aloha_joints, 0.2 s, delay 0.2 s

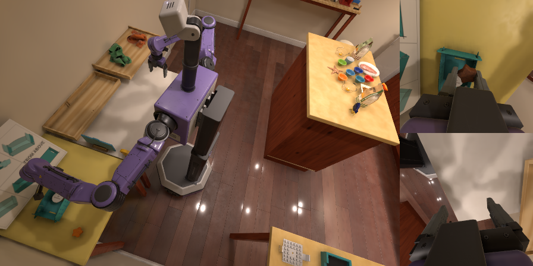R joints 132 69 49 132 -52 -95 -7, 383 -249 973, 0 0 -100, 100 5 0, 94. L joints 106 94 64 91 -61 -97 -50, 407 578 892, -1 -1 -100, -97 -23 1, 40. Torso joints 754. Base. Camera -180 543 1865, 11 -49 -86, -89 -43 13
[1.850, 1.638, 1.118, 1.590, -1.073, -1.684, -0.867, 0.43, 2.295, 1.206, 0.848, 2.300, -0.914, -1.660, -0.128, 1.00, 0.754, 0.000, 0.000, 0.000]

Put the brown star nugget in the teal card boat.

[1.848, 1.561, 1.100, 1.480, -1.061, -1.650, -0.947, 0.36, 2.295, 1.205, 0.849, 2.299, -0.912, -1.660, -0.129, 1.00, 0.754, 0.000, 0.000, 0.000]
